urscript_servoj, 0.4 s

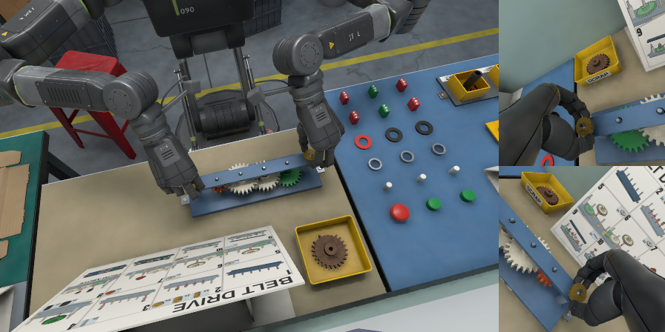R joints 100 42 -87 108 -118 69 -127, 550 -113 92, 0 0 -100, 95 30 0, 23, tips 15 27 125, 24 65 126, 6 65 125, -10 41 65, -22 39 58. L joints 95 39 -81 110 51 -94 84, 550 156 90, 0 0 -100, -95 -30 0, 25, tips 15 -27 124, 24 -65 125, 7 -69 126, -10 -40 63, -21 -40 57. Torso joints 180. Base. Camera 838 -24 673, -45 6 -89, 23 97 -5
servoj([1.7418, 0.7367, -1.5197, 1.8928, -2.0539, 1.2023, -2.2087]) # right
rq_move(193) # right
set_thumb([0.015, 0.027, 0.125]) # right
set_index([0.024, 0.065, 0.126]) # right
set_middle([0.006, 0.065, 0.125]) # right
set_ring([-0.010, 0.041, 0.065]) # right
set_little([-0.022, 0.039, 0.058]) # right
servoj([1.6569, 0.6872, -1.4212, 1.9212, 0.8929, -1.6378, 1.4718]) # left
rq_move(188) # left
set_thumb([0.015, -0.027, 0.124]) # left
set_index([0.024, -0.065, 0.125]) # left
set_middle([0.007, -0.069, 0.126]) # left
set_ring([-0.010, -0.040, 0.063]) # left
set_little([-0.021, -0.040, 0.057]) # left
set_torso([0.180])
set_base([0.000, 0.000, 0.0000])

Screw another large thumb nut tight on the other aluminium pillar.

servoj([1.7592, 0.5346, -1.5498, 1.8428, -2.1872, 1.6807, -1.4604]) # right
rq_move(238) # right
set_thumb([0.018, 0.045, 0.119]) # right
set_index([0.023, 0.057, 0.123]) # right
set_middle([0.006, 0.058, 0.122]) # right
set_ring([-0.010, 0.041, 0.061]) # right
set_little([-0.021, 0.040, 0.054]) # right
servoj([1.6579, 0.8684, -1.4256, 1.8952, 1.1681, -1.1353, 0.6629]) # left
rq_move(236) # left
set_thumb([0.015, -0.041, 0.120]) # left
set_index([0.023, -0.057, 0.123]) # left
set_middle([0.006, -0.059, 0.123]) # left
set_ring([-0.010, -0.040, 0.060]) # left
set_little([-0.021, -0.040, 0.054]) # left
set_torso([0.181])
set_base([0.000, 0.000, 0.0001])
